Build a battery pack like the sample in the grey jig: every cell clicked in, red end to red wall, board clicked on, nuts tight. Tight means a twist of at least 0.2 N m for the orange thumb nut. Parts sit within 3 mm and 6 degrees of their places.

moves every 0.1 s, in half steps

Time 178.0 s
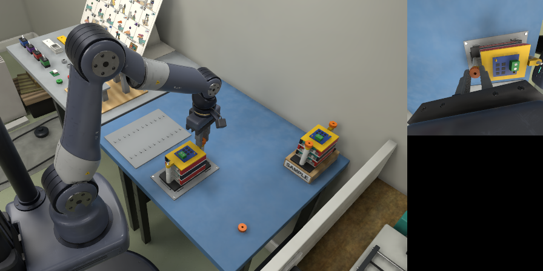C544 R508695443499600500438499421022e450590402

R500500500500508500500
R500500500500546500500
R500500500500586500500
R500500500500608500500
R500500500500612500500
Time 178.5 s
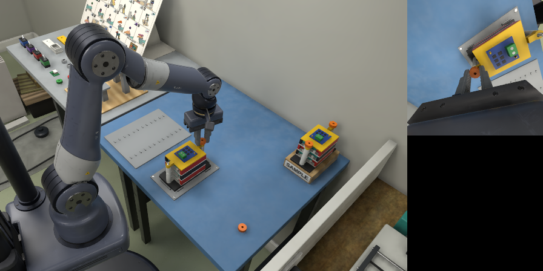C544 R508695443500600500407500463022e450590402

R500500500500610500500
R500500500500608500500
R500500500500610500500
R500500500500602500500
R500500500500566500500
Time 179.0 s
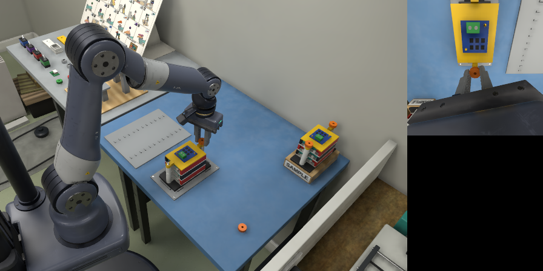C544 R508695443500600500418500558022e450590402

R500500500500526500500
hold
hold
R500500500500500500514
hold
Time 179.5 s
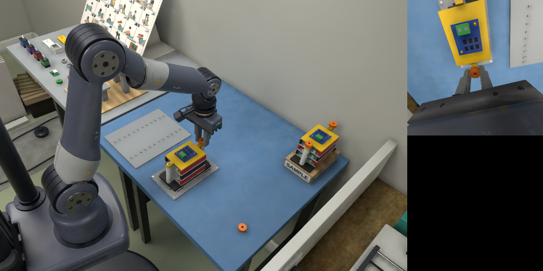C544 R508695443500600500425500566024e450590402

hold
hold
R499496497
R500480496500498500500
R501466492500492500510
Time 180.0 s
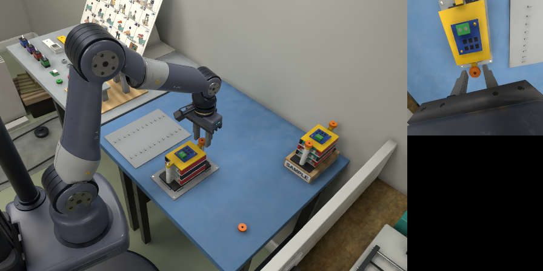C544 R508694443500600500425500566036e450590402

R510460476500470500500
R518466458500446500500
R524486445500432500500
R525504441500426500500
R528518440500424500500
